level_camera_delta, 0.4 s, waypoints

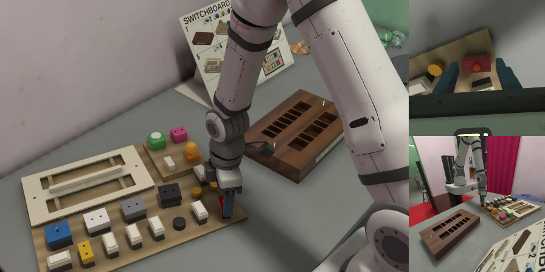R 40 737 690, 0 100 0, 17 0 -99, 60. Base. Camera 788, -1 62 78, 100 1 0

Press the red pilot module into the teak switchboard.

R500506500500500500500 B500500500
